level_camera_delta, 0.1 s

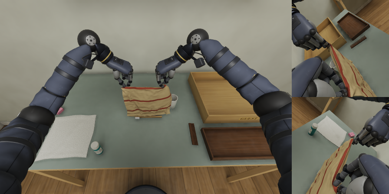R 81 395 423, 0 100 0, -100 0 -6, 0, tips 8 47 121, 21 51 123, 7 45 63, -10 43 56, -22 42 51. L -93 394 418, 0 100 0, -100 0 1, 0, tips 15 -41 123, 17 -54 124, 7 -45 63, -10 -43 56, -22 -42 51. Base. Head 0 49. Camera 673, 0 75 66, 100 0 0

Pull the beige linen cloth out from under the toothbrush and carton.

R500500500t509513495i498486493m500500501r499500499l501499501 L500500500t502483493i503517492m500500500r500500500l501501500 B500500500
